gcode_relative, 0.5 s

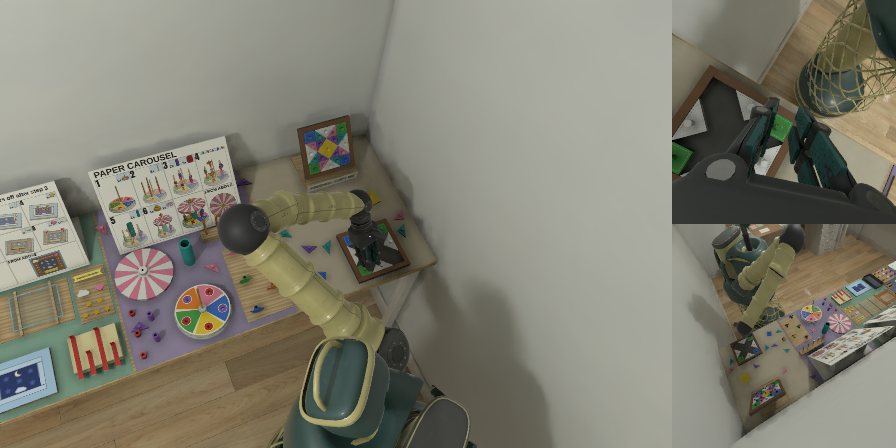R 237 -522 890, -42 17 -89, 38 93 0, 25. Base. Camera 63 311 2452, 18 -49 -85, -87 -49 10

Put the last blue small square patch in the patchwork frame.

G91 G1 X57.0 Y50.3 Z2.7 A1.9 B4.8 C-18.0 S24.5
